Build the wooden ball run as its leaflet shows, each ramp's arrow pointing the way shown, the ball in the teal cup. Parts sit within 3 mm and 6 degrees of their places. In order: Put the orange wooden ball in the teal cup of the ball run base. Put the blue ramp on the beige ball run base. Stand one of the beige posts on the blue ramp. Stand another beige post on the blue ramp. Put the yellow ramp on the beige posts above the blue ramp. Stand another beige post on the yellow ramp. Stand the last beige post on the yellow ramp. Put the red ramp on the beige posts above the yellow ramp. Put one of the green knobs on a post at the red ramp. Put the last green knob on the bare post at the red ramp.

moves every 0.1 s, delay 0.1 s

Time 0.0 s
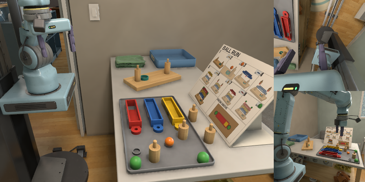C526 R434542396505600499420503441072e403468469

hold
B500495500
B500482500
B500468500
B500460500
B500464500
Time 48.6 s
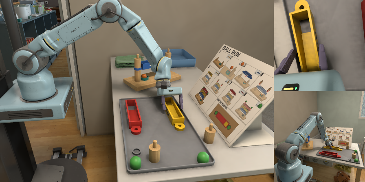C526 R531617444507582443401499487067e473515468

hold
hold
R500500500500500500460
R500500500500500500460
R500500500500500500460
R500500500500500500460
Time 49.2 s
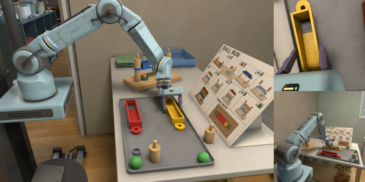C526 R532617444507582443401499487050e473515467

R500499499500500500490
R500499499500500500490
R500500500500500500490
hold
hold
hold
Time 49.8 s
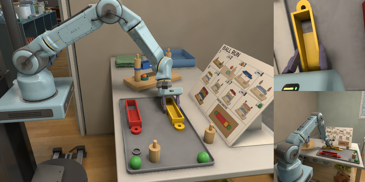C526 R532617444507582443401499487049e473515467

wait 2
R501487500
R501473503500499500500
R500462514500493499500
R498458525500487500500
R498460533500484500500
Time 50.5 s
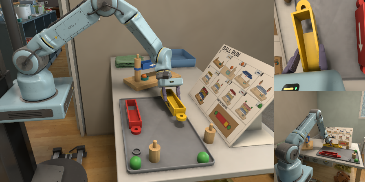C526 R532602449513582444403500476049e466505468

R499465534500482500500
R499470533500481500500
R499475530500481500500e483482501
R501479529500481500500e485485499
R502480528500482500500e486487500
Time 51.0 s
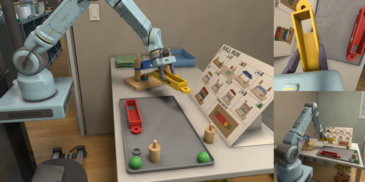C526 R531588465530582451415499447049e457495471

R501479529500481500500e485486500
R499479527500481500500e485486498
R499480528500481500500
R499483528501481500500
R499485527501481500500
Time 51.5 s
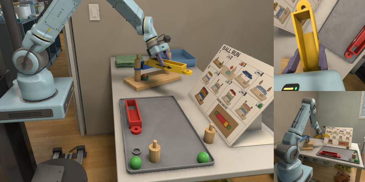C526 R531576482547582466442499418049e448486470

R500485526500482500500
R500487526500482500500
R500487527501481500500
R499488528500481500500
R499490530500481500500
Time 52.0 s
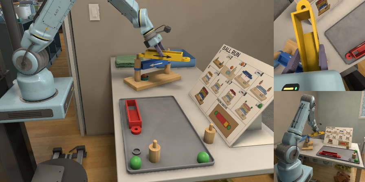C526 R531569497556582485475499403049e444483468

R500493529500481500500
R499494528501481500500
R498495528501481500500
R497495526500481500500e505504489
R497494526500481500500
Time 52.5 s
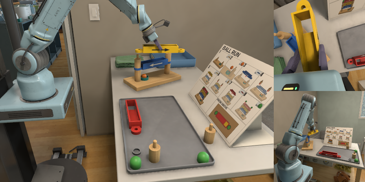C526 R530566513557582505511499401049e445484465

R498494526500481500500
R497495526501481500500
R497497526501481500500
R497504527500483500500
R497512528500485500500
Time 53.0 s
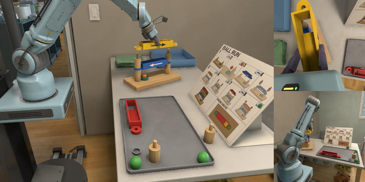C526 R528564527552582525544499410049e451489460

R498515523500489500500
R499512514500494500500
R499506507
hold
hold
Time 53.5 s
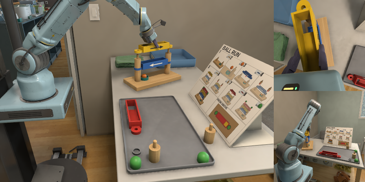C526 R528570534549582530554499416049e456493462

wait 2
R500500500
R499502499
R499505499
R500505498
R500505499
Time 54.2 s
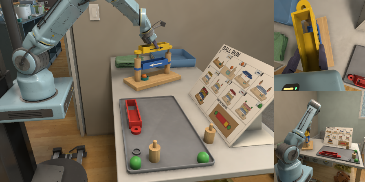C526 R528571533549582530553499415049e456493462

R500504499
R500505500
R500505500
R499506500
R500506500
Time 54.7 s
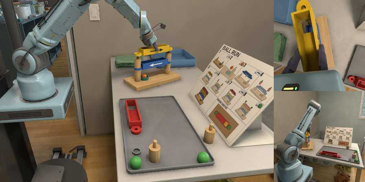C526 R528574533549582530553499415049e457494462

R501505500
R501504500
R500504500
R500505500
R500505500
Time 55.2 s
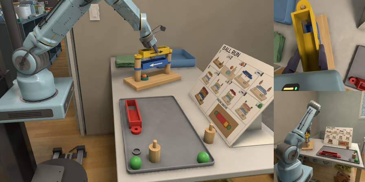C526 R528577533549582530554499416049e458495463

R500505500
R499504500
R499503500
hold
hold
R500500500
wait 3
R500500500500500500515
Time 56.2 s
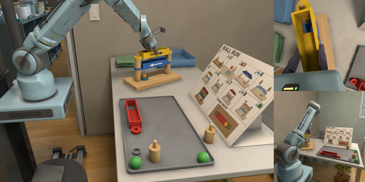C526 R528578533549582530553499416049e458495464

R500500500500500500510
hold
hold
R499496499
R497485497
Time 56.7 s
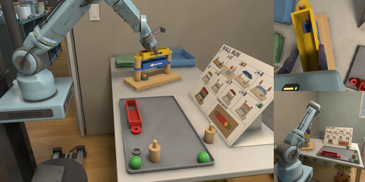C526 R528578533549582530553499415059e457495464

R497474489500502500495
R501467475500506500500
R506470463500510500500
R512482452500511500500
R515494446501510500500
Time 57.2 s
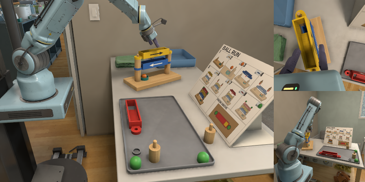C526 R529564521552581525544499410054e449488455

R517502443501510499500
R515504445500510499500
R515506446499510499500
R515507444500510499500e497504477
R513508443500509499500e498506476
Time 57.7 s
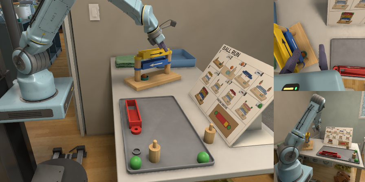C526 R537566491557581515527499404054e446488443

R513509441500510500500
R512511444500510500500
R512512445500510499500
R512511445500510499500
R513512446500510499500
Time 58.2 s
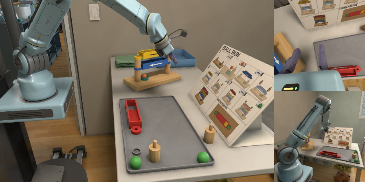C526 R544571460560580505509500400054e446492432

R514515447500510499500
R513517448500510499500
R513518449500510499500
R513519448500510499500
R513519450499510499500
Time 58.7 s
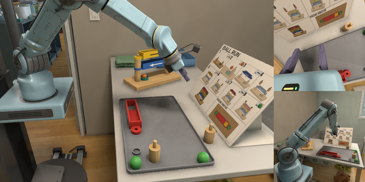C526 R551580431561579494490500401054e450501424

R513518450499510499500
R513519451500510499500
R512522450500510499500
R511527454500509499500
R508528463499507500500
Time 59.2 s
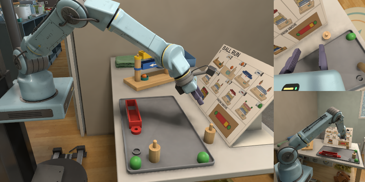C526 R558590407560578483473500404054e455512417

R505523474499505500500
R503514487
R501506495500501500500
hold
hold
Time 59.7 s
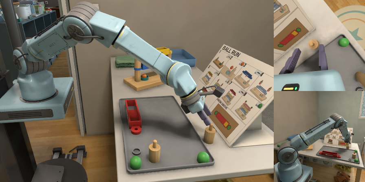C526 R560600394558578478465499406054e459521413

hold
hold
R508509498500500499500
R514520496
R512531496
R506532498
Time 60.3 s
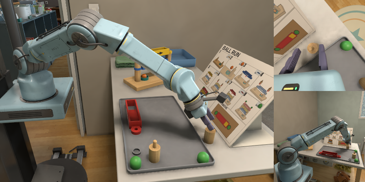C526 R564608393558578478465500406054e463529413

R502526500
R501518502
R501508506
R502502507
R502500504
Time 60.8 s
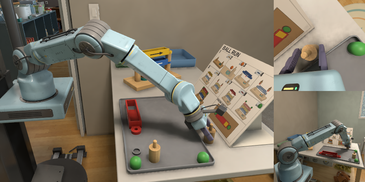C526 R565616395559578478465500406054e466533415

hold
R500500500
R500499500500500500460
R500500500500500500460
R499501500500500500460
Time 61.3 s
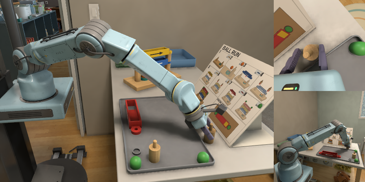C526 R566616395559578478465500406044e467534415

R499500500500500500460
R500500500500500500490
R500500500500500500490
R500500500500500500490
hold
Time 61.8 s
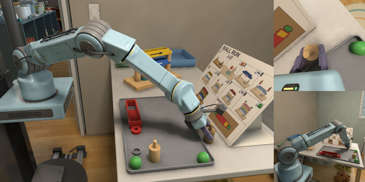C526 R565616395559578478465500406034e466533415

hold
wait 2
R500488502
R500476505500498500500
R500468518500494500500
R499468532500491500500
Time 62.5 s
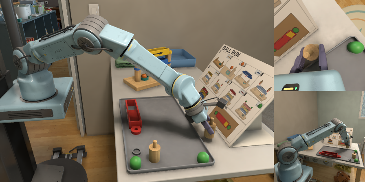C526 R565608398560578480469500405034e464528415

R498468545500492500500
R496472550500494500500
R495477549500495501500
R495479547500496501500e496477520
R496478547500496500500
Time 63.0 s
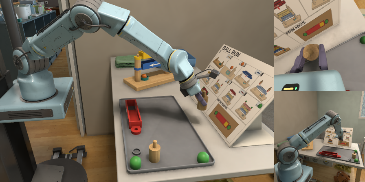C526 R563594421561578487480499402034e462515423

R496477550500495500500
R496476550500495500500
R496477549501496500500
R496475550500496500500
R494474550500495500500
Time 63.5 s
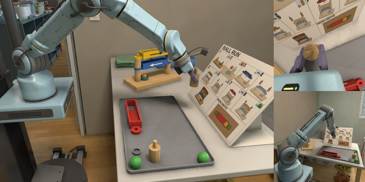C526 R561580451562578492489499401034e459502438

R494476550500495500500
R494481549500495500500
R495482552500495500500
R494482552500495500500
R494483552500495500500
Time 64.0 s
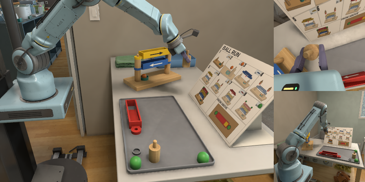C526 R558569479563578499499499400034e457496451

R495486552500495501500
R497488554501494500500
R497490553500494500500
R497493552500494500500
R497494553500494500500
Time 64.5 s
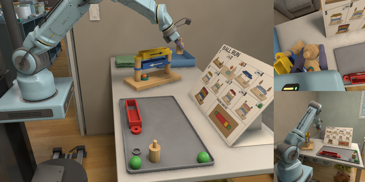C526 R555563507562578505509499400034e458496463

R496493554500494500500e507508523
R494491553500494500500e506508523
R493491554500494500500e505508526
R493494555500494500500e506509528
R494504548500494499500e506511525
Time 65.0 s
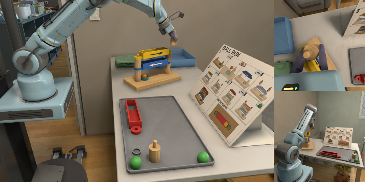C526 R552559537561578512520499402034e462500478

R494512539501494499500
R496515527501495500500
R499513516500497500500
R500508506
hold
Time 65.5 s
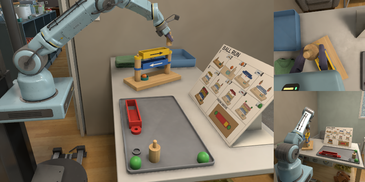C526 R551565550560578517527499404034e464505484

hold
R500500500
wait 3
R501501500
R501504499
R502506499
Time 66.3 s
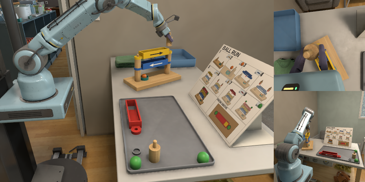C526 R551565550561578517527499404034e465506485

R502505499
R501505499
R499505500
R499505500
R498506500
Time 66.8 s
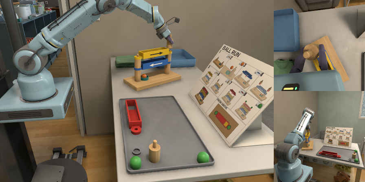C526 R551568550561578517527500404034e465506485

R498506499
R499504499
R500504499
R500505500
R500506499
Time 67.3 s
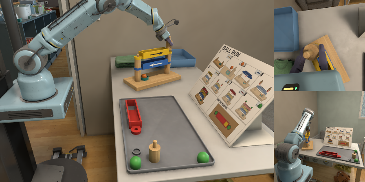C526 R551571549561578517527500404034e466507485

R500505500
R500505500
R500505499
R500504499
hold
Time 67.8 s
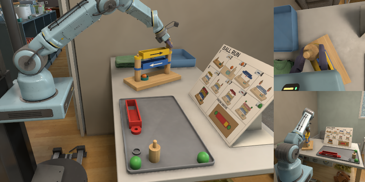C526 R550573549561578517527500404034e466507485

R500504499
hold
hold
R500500500500500500500
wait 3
R500500500500500500515
R500500500500500500511
hold
hold
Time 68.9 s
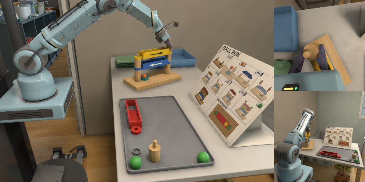C526 R550573549561577517527500404045e466507485

R499497500
R497488498499500501500
R495476495499500501509
R494461491500502500500
R493458481500506500500
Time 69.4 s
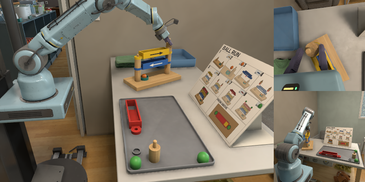C526 R549566548560578516527499404051e462502483

R490469466500510500500
R489485453500514501500
R488498447500515501500
R488504448500515501500
R487504448500515501500
